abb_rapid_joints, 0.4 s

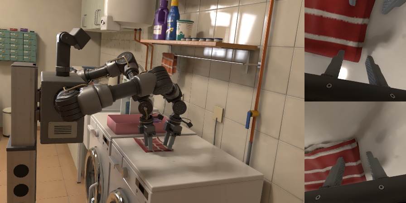R joints 110 1 -127 70 -64 42 -22, 574 -86 882, -20 3 -98, 2 -100 -3, 46. L joints 118 -18 -118 92 -58 17 21, 470 -86 883, 17 3 -98, 2 -100 -3, 46. Torso joints 636. Base. Camera -46 -1429 1375, 35 92 -18, 94 -34 8
T_ROB_R: MoveAbsJ [110.0,0.7,-127.1,70.2,-64.0,42.0,-22.2], vmax, fine, tool0;
T_ROB_R: g_MoveTo 46.2;
T_ROB_L: MoveAbsJ [117.9,-18.3,-117.6,91.6,-58.0,16.9,21.1], vmax, fine, tool0;
T_ROB_L: g_MoveTo 45.7;
Set_torso [636.3];
Set_base [0.0,0.0,0.0];

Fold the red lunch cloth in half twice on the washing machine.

T_ROB_R: MoveAbsJ [109.8,0.7,-127.2,70.0,-63.9,41.9,-22.3], vmax, fine, tool0;
T_ROB_L: MoveAbsJ [117.8,-18.9,-117.9,91.1,-58.2,17.0,20.9], vmax, fine, tool0;
